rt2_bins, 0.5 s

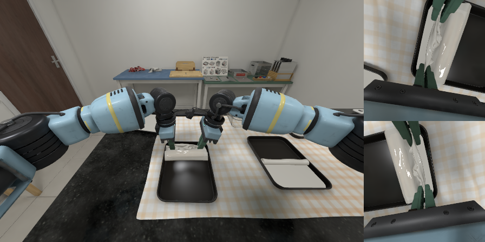R 564 -76 26, 0 26 -97, 100 1 1, 6. L 565 40 24, 0 -11 -99, -100 -1 0, 4. Base. Head 0 35. Camera 213 0 397, 82 0 -57, 0 -100 0

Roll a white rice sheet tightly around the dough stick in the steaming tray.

0 124 127 127 128 130 128 240 122 127 126 130 130 128 241 128 128 128 128 128
